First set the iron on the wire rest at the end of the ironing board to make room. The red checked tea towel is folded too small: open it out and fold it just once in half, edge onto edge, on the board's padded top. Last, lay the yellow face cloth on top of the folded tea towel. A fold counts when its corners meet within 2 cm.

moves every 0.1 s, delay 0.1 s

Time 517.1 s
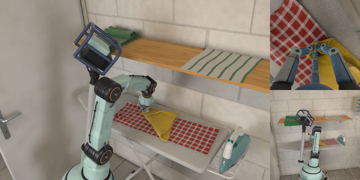C530 R497739590487594532595521477004t500492647i509505646m491506646e455648507

Rt500521484i474485477m526484477
Rt500496496i499499495m502498495
Rt500477499i517510500m483509500
Rt500475500i521512501m479511501
Rt500477501i522514502m477513502
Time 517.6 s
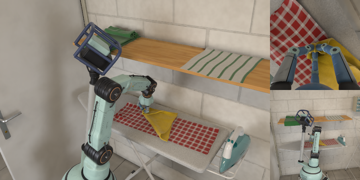C530 R498739590487594532595521477011t500486645i512506644m489507644e455648507

Rt500491501i510506501m487507501
Rt500499500i502501500m492505501
hold
Rt500502500
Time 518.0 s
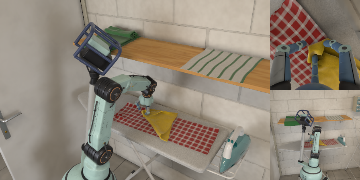C530 R498739590487594532595521477052t500466646i530517646m471517646e455648507

hold
Rm496502502
R500500500
R500497500499501500500
R500494500
R500489500498502500500m497502501
